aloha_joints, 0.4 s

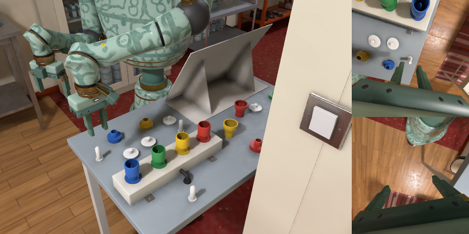R joints 2 -2 3 118 69 -160 67, 332 -250 83, 0 0 -100, 0 100 0, 110. L joints 80 12 -97 66 108 -90 -35, 521 66 138, 0 1 -100, 89 -46 0, 33. Torso joints 439. Base. Camera 1072 511 675, -75 -28 -60, -35 94 -1
[1.389, 0.212, -1.699, 1.157, 1.886, -1.575, -0.607, 0.30, 0.034, -0.028, 0.046, 2.065, 1.203, -2.794, 1.173, 1.00, 0.439, 0.000, 0.000, 0.000]

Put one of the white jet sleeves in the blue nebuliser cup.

[1.350, 0.146, -1.715, 1.108, 1.857, -1.540, -0.499, 0.30, 0.034, -0.028, 0.046, 2.065, 1.203, -2.794, 1.173, 1.00, 0.439, 0.000, 0.000, 0.000]
